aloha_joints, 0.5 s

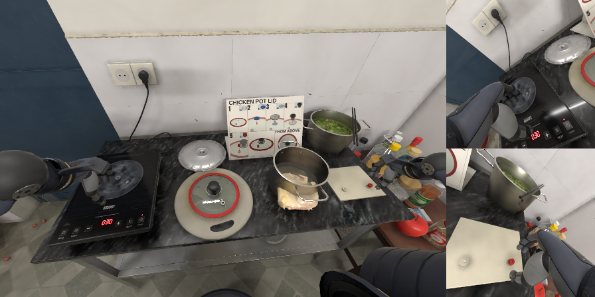R joints 111 119 -118 97 63 -48 25, 314 -693 60, 0 0 -100, 79 -61 0, 46, tips 15 16 125, 24 77 125, 6 78 125, -10 41 66, -22 39 59. L joints 60 56 -52 130 53 -91 57, 478 199 183, 0 0 -100, -100 9 0, 60, tips 15 -9 125, 21 -84 126, 4 -85 125, -12 -85 122, -27 -87 109. Torso joints 611. Base. Head -18 43. Camera 129 -26 578, 70 -23 -68, -31 -95 0
[1.051, 0.970, -0.906, 2.274, 0.925, -1.589, 0.996, 0.63, 0.015, -0.009, 0.125, 0.021, -0.084, 0.126, 0.004, -0.085, 0.125, -0.012, -0.085, 0.122, -0.027, -0.087, 0.109, 1.944, 2.078, -2.058, 1.691, 1.104, -0.835, 0.444, 0.48, 0.015, 0.016, 0.125, 0.024, 0.077, 0.125, 0.006, 0.078, 0.125, -0.010, 0.041, 0.066, -0.022, 0.039, 0.059, 0.611, 0.000, 0.000, 0.000, -0.314, 0.751]

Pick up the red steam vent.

[1.051, 0.970, -0.906, 2.274, 0.925, -1.589, 0.996, 0.63, 0.015, -0.009, 0.125, 0.021, -0.085, 0.126, 0.004, -0.084, 0.126, -0.012, -0.085, 0.122, -0.027, -0.087, 0.109, 1.949, 2.054, -2.153, 1.649, 1.083, -0.746, 0.477, 0.30, 0.015, 0.024, 0.125, 0.024, 0.069, 0.126, 0.006, 0.069, 0.125, -0.010, 0.041, 0.066, -0.021, 0.039, 0.059, 0.611, 0.000, 0.000, 0.000, -0.314, 0.751]
